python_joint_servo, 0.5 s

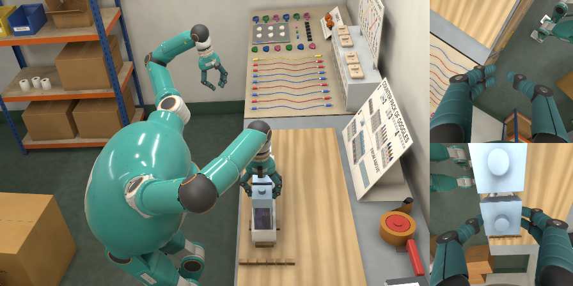R joints 150 71 -102 114 124 -84 67, 412 -149 207, -1 0 -100, 100 0 -1, 57, tips 0 -36 145, 12 37 146, -12 38 146. L joints 126 140 -58 130 -53 111 -122, 227 422 269, 18 0 -98, -85 -50 -16, 16, tips 0 17 145, 12 -16 146, -12 -16 147. Torso joints 409. Base. Camera 464 -1205 1220, -13 79 -60, 99 9 -11
right.servo_j([2.619, 1.246, -1.783, 1.996, 2.166, -1.462, 1.162])
right.gripper.move(0.057)
right.move_thumb(0.000, -0.036, 0.145)
right.move_index(0.012, 0.037, 0.146)
right.move_middle(-0.012, 0.038, 0.146)
left.servo_j([2.192, 2.435, -1.009, 2.272, -0.925, 1.938, -2.129])
left.gripper.move(0.016)
left.move_thumb(0.000, 0.017, 0.145)
left.move_index(0.012, -0.016, 0.146)
left.move_middle(-0.012, -0.016, 0.147)
torso.move(0.409)
base.move(0.000, 0.000, 0.000)

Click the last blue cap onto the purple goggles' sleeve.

right.servo_j([2.626, 1.246, -1.772, 1.983, 2.180, -1.484, 1.158])
right.gripper.move(0.042)
right.move_thumb(0.000, -0.004, 0.134)
right.move_index(0.012, 0.010, 0.140)
right.move_middle(-0.012, 0.010, 0.140)
left.servo_j([2.192, 2.436, -1.007, 2.272, -0.924, 1.939, -2.130])
left.move_middle(-0.012, -0.016, 0.146)
